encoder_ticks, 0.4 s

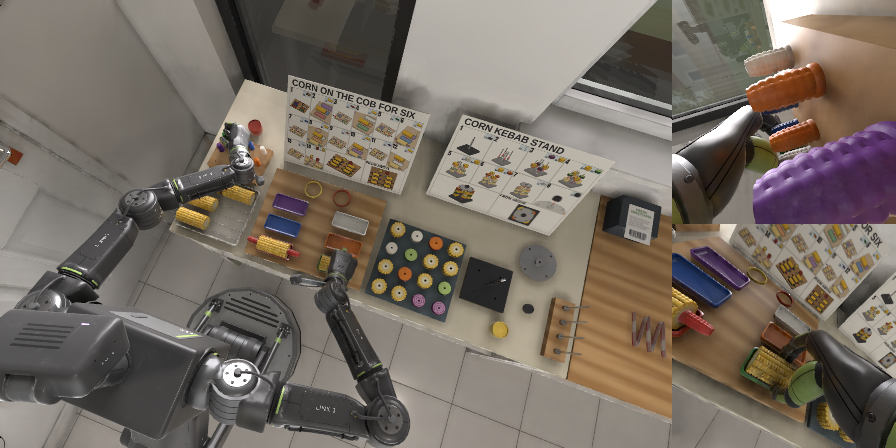R joints 43 84 -65 130 39 -52 60, 396 -316 50, 1 3 -100, 100 3 1, 41, tips 15 19 124, 24 74 125, 7 74 125, -10 43 56, -22 42 51. L joints 69 3 -89 44 5 -79 30, 686 186 55, 14 88 -46, -99 15 -1, 15, tips 13 -33 125, 24 -64 125, 6 -60 126, -10 -40 66, -21 -39 59. Torso joints 354. Base. Camera 238 -374 1159, 25 9 -96, 34 -94 0
2534,2999,1310,3524,2497,1458,2736,41,15,19,124,24,74,125,7,74,125,-10,43,56,-22,42,51,2834,2083,1036,2550,2102,1151,2385,15,13,-33,125,24,-64,125,6,-60,126,-10,-40,66,-21,-39,59,354,0,0,2048

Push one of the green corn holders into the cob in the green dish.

2533,2997,1309,3522,2495,1459,2736,26,16,23,124,24,72,125,7,72,125,-10,43,55,-21,41,51,2836,2085,1037,2556,2101,1145,2383,0,17,-46,121,23,-57,124,6,-54,123,-10,-40,63,-21,-39,57,354,0,0,2048
